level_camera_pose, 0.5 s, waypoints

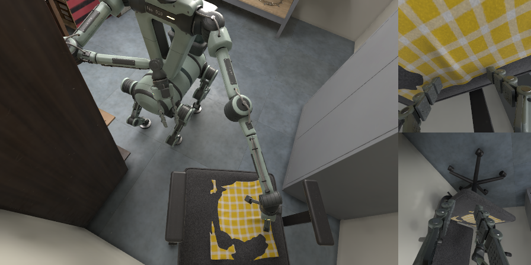R -23 756 489, 28 77 -58, 90 0 44, 40. L 428 893 116, 36 93 -10, 25 1 97, 92. Camera 1373, 12 86 50, 99 -14 0
R494689372528577442590500544040 L607723279536593490525501597092

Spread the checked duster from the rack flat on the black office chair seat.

L606719280535593490529499596093
